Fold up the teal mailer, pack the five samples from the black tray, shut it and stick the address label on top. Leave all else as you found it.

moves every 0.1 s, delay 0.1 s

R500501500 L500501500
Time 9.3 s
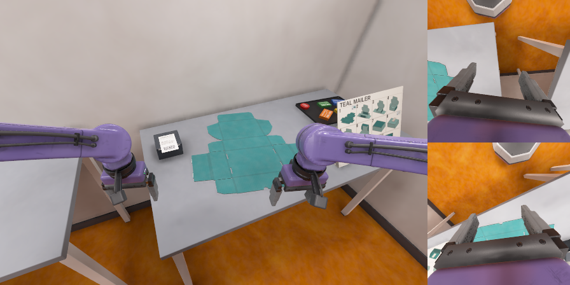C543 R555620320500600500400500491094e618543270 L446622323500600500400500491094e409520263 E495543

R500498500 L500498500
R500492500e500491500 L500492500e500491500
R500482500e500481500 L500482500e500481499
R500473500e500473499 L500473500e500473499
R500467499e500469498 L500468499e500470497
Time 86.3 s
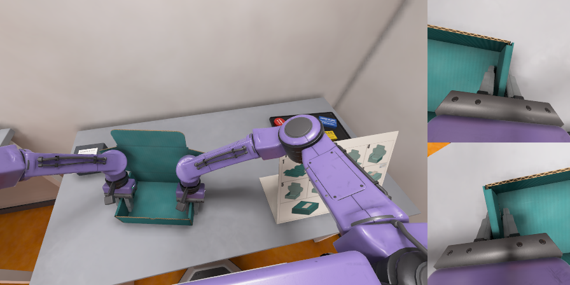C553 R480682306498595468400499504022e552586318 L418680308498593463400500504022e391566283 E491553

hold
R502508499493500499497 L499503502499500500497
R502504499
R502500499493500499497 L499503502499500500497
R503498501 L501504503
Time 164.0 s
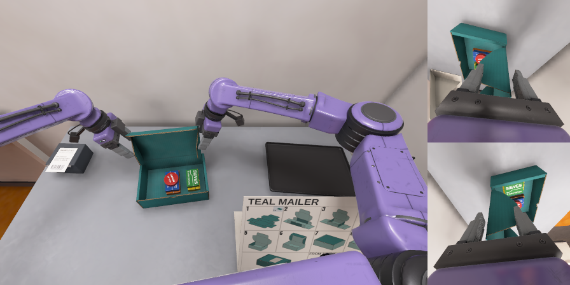C553 R489634354466594498512502401065e581575315 L430634346533594507485497599065e381558268 E491553

L501501500
hold
hold
R502504490504500501485e510503497 L501504490504499500485e490503486
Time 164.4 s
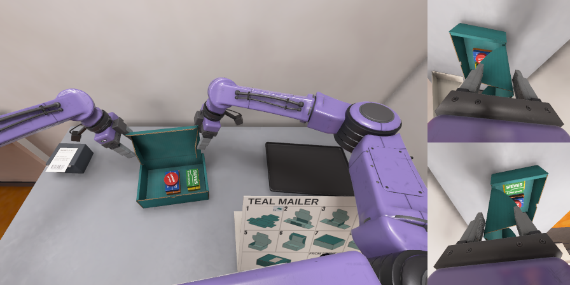C553 R488634355466594498514503401065e581575316 L430634347533594508487497599065e381558268 E491553

R503507480508500501500e519503494 L502507480508499501500e483505475
R504514470514500502500e526504491 L503513471514500502500e485506477
R504519468519501502500e527505490 L504518468519500502500e476509458
R504525468521500503500 L505525468521500502500e477515457
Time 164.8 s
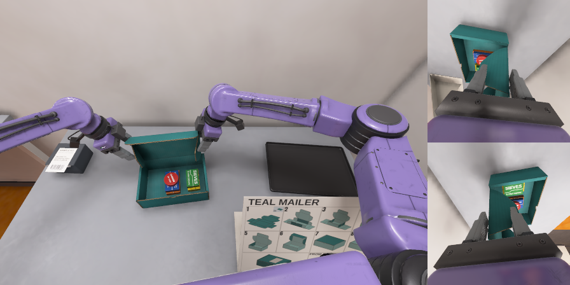C553 R489635350465594505514510401050e585575314 L431636342532594514487490599050e378559262 E491553

R504530471520500503500 L505529470521500502500
R502534474516500503500 L506534474517500502500
R502537477511499502500 L505536478512501501500
R503538482504495500500 L504537483504506501500
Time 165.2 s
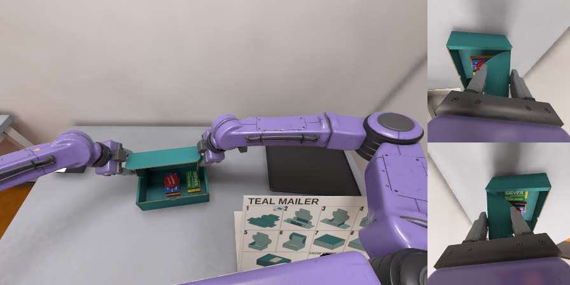C553 R490644341463589526513532406050e592579311 L432644333529589535487468594050e371564250 E491553

R504537488498489497500e498513499 L500536487496512502500
R505532494492481494500e495508501 L497532493490519504500
R505528499488476492500e492505503 L495528497486524505500
R504524501487476493500 L495524500487523504500
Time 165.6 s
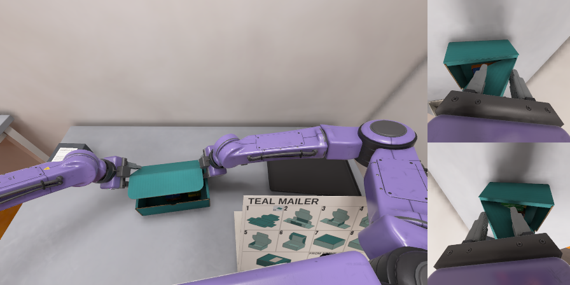C553 R491654336462589524522534409051e592583311 L432655328531589532498467594051e371567251 E491553

R502520502489480495500 L497520501489520502500
R501514501493487497500 L498515500493513501500
R500508499
L500505499498502500500
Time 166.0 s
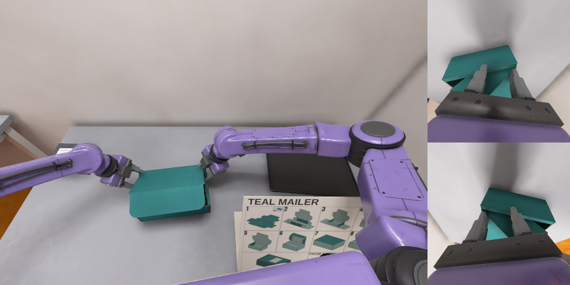C553 R492661336465593504545521413050e589585312 L431661328533593513521479595050e374568259 E491553

hold
hold
hold
R501501496 L500501496
R501498493 L501498492
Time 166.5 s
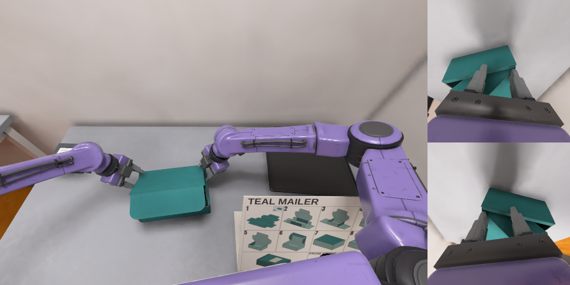C553 R492661336465594502547520414051e588585312 L431661328534593512522480595050e375568260 E491553

R502495490 L501495490
R502492490 L501492489
R502491489 L501491489
R502492490 L502492490
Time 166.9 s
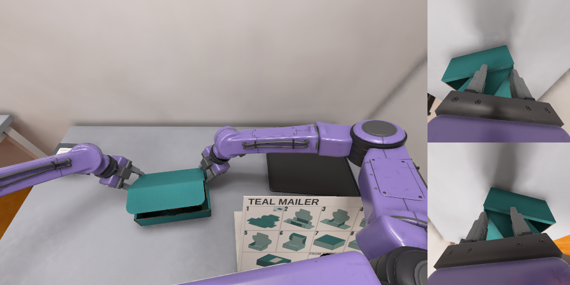C553 R493660334465594502547519414050e590584312 L431660325534594511523480595050e374567258 E491553

R501498493 L501498493e497502493
R501506496 L500506496
R500512498 L500512498
R500515499 L500515499
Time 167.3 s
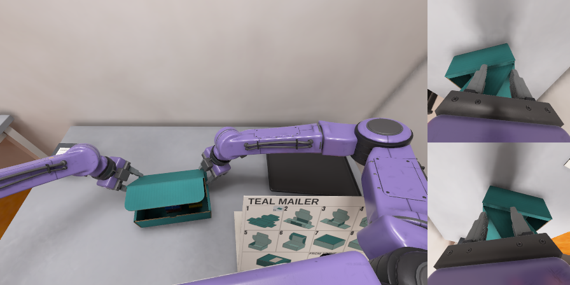C553 R493658331465594502547520414050e591582312 L432658323533594512522480595050e373567256 E491553

R500512500 L500512500
L500509500
hold
hold
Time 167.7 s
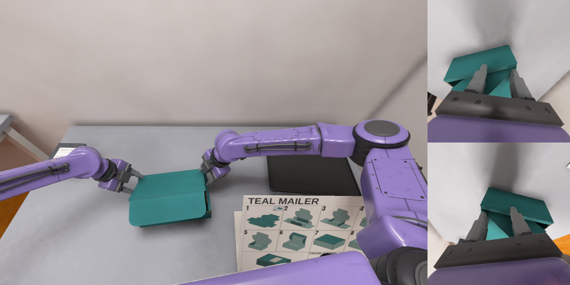C553 R493660331465594502547520414050e590583312 L432660323534593512522480595050e373568256 E491553

R506497501 L494497499
R513489502 L487489498
R523482505499501500500e524492489 L477481495498499501500
R528479508497503502500 L472473490497497502500
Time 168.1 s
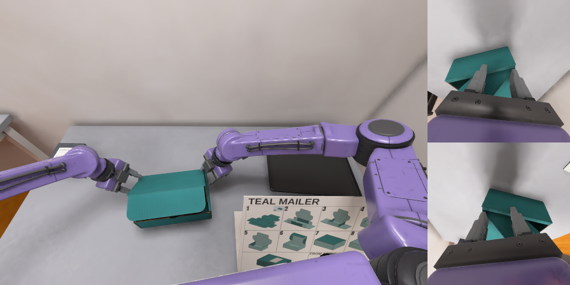C553 R496659331465594502547520414050e592582310 L430659322534593512522480595050e373567254 E491553

R527479515492507508500 L473463479494492504500
R519481524487511514500 L479452469490486505500e489496457
R507488534484515519500 L488443463487481507500
R495498542482518521500 L496438462484478509500
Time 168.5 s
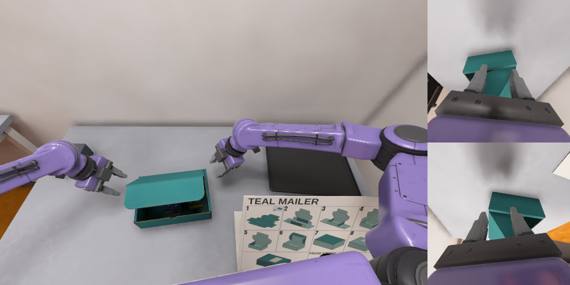C553 R503652337457590497539516409050e601581306 L421647316529595508514487598050e369566244 E491553

R482514549482519520500 L503436466483478511500
R473527551483518518500e468535511 L507439472483481512500
R476526539488513513500 L507456482487487509500
R484518523
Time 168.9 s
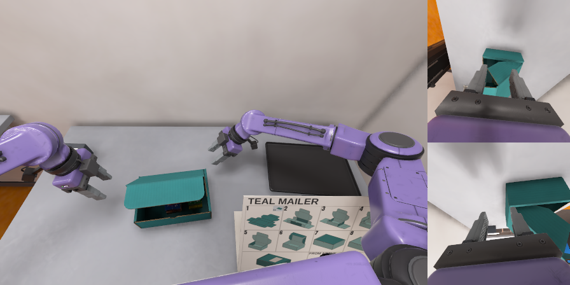C553 R498656352437577491518503402050e597588307 L422627305518598498491504600050e368563236 E491553

L502492496
hold
hold
hold
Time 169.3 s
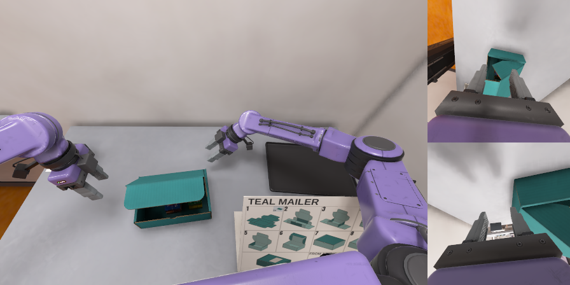C553 R495659355434574491513500401050e593593308 L423623304515599494487508599050e369559238 E491553

hold
hold
L501502500
R501501500 L501501500
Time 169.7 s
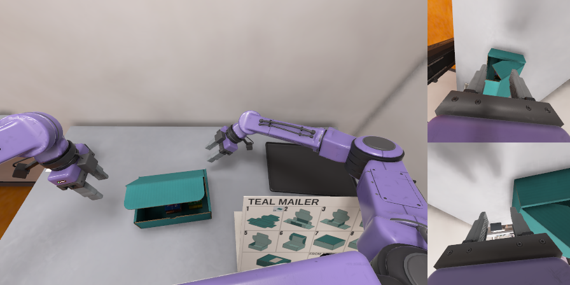C553 R495659355434574491513500401050e593593308 L423623304515599493487509599050e369559237 E491553

hold
hold
R500502500
hold
hold
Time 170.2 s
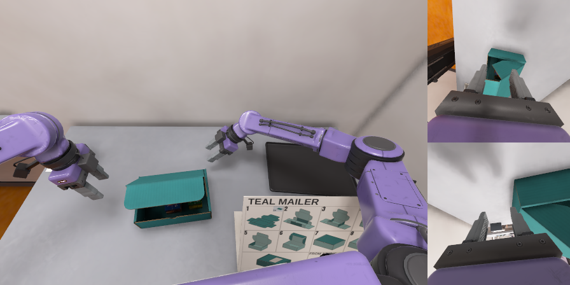C553 R496659355434574491513500401050e593593308 L423623304515599493487509599050e369559238 E491553

R487512495500500500460 L524499500503500507506
R476522490500500500460 L548497500505500512500
R471527486500500500462 L571497502506500514500e533453560
R476525487500500500500 L580499505505500511500e544453568
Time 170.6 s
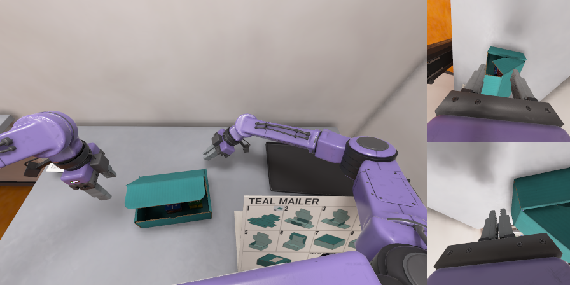C553 R491663354434574491514500401000e591594309 L431622304508600496487505599056e371555243 E491553

R484518488 L583501507e553461569
R488513488 L584503509e559469566
R491510488 L581505509e561478559
R492509487 L576507509e560486551
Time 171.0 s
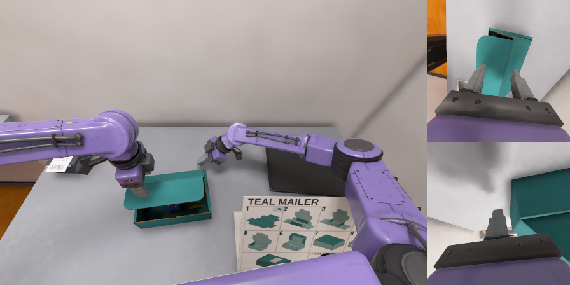C553 R485668349434574491514500401000e586597309 L457622306499600500486500599056e386540264 E491553

R495509485 L558512506e547495538
R498509484 L538517503e531503526
R500507487 L518516501
hold
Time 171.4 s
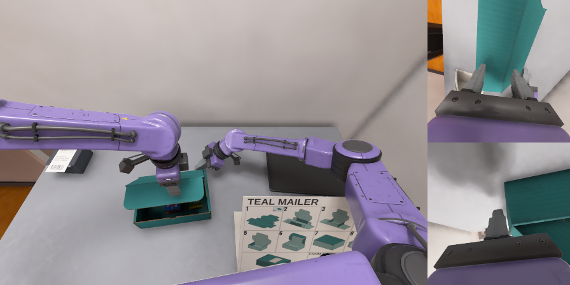C553 R484671345434574491513500401000e585598309 L474625308499600499486500599056e402537278 E491553

hold
R500501499
hold
hold
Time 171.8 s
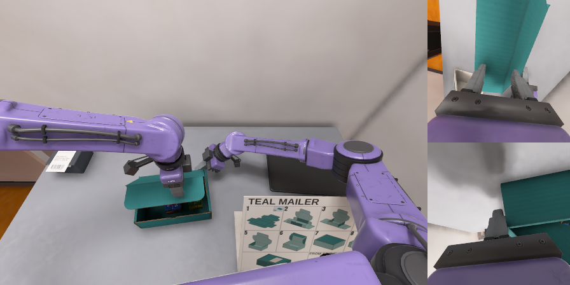C553 R484672343434574491514500401000e587598309 L476627308500600500486500599056e404538280 E491553

hold
hold
R500500500 L499500499
hold
hold
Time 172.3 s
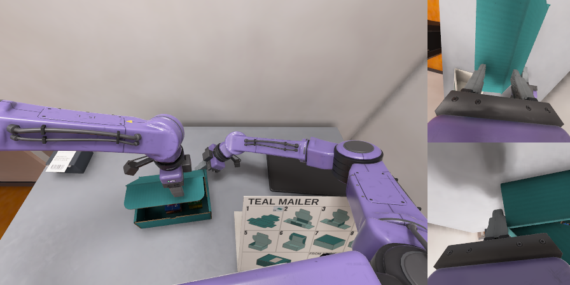C553 R484671343434574491514500401000e587598309 L475627308500600500486500599056e404538280 E491553

L500501499
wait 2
L500511497502500501500
L501522495505500501500
L501531492507500501500
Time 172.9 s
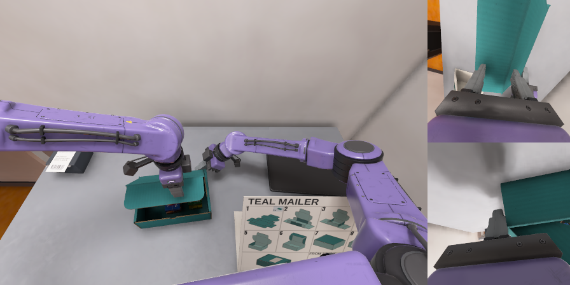C553 R484671343434574491514500401000e587598309 L475627308500600500486500599056e404538280 E491553

L501534492509500501500e508506508
L501534493512500502500e511504509
L500534494516500502500
L500533496520500503500
